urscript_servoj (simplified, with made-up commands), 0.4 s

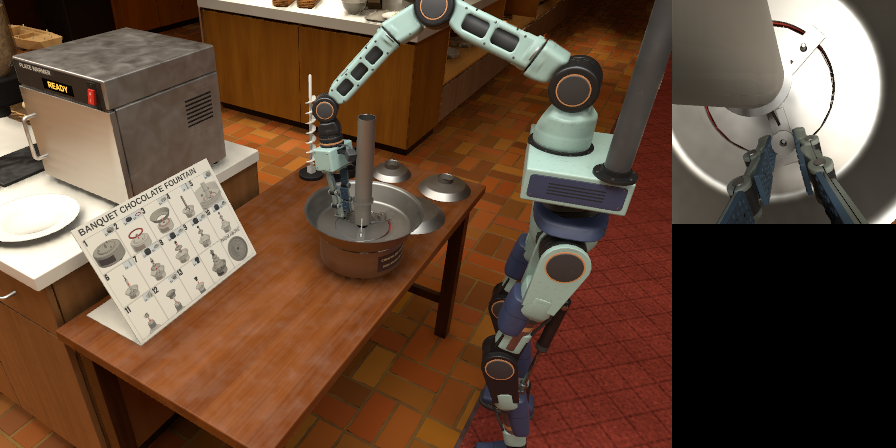R joints 7 64 20 80 -15 51 -144, 545 85 140, -21 8 -97, 34 94 1, 23. Torso joints 451. Base. Camera 151 1313 923, 27 -80 -54, -95 -33 1
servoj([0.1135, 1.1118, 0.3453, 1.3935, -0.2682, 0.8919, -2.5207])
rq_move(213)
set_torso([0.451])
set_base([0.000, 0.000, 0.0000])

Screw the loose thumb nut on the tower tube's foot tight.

servoj([0.1366, 1.0534, 0.2880, 1.5045, -0.0976, 0.7477, -2.1786])
rq_move(223)
